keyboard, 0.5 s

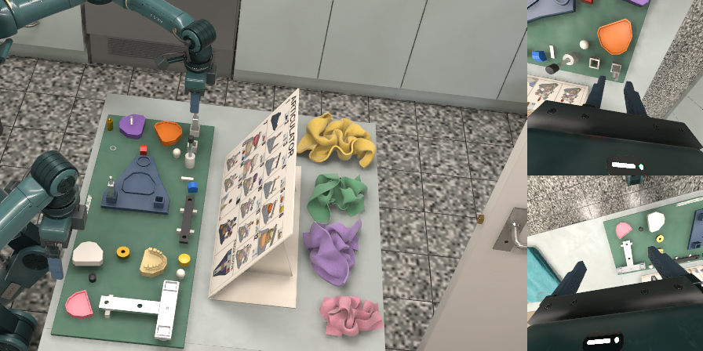R -244 1280 922, 0 100 0, 6 0 100, 110. L -25 1421 1483, 0 100 0, 5 0 100, 34. Base. Camera 1543, 8 75 66, 99 -10 0

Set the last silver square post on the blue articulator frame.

L> f29 w1
